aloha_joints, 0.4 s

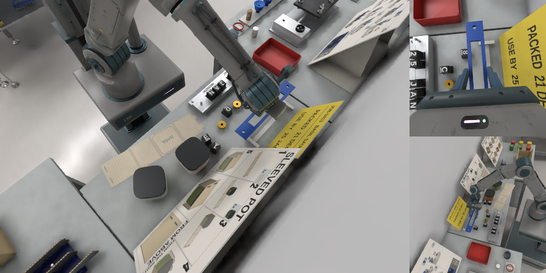R joints -21 27 -2 101 41 51 78, 522 289 77, -5 51 -86, 99 11 1, 43. Torso joints 430. Camera 676 -112 670, -31 27 -91, 65 76 1
[-0.374, 0.464, -0.027, 1.766, 0.708, 0.897, 1.359, 0.39, 0.430]

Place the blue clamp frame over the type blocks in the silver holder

[-0.398, 0.247, 0.018, 2.109, 0.773, 0.771, 1.303, 0.30, 0.430]
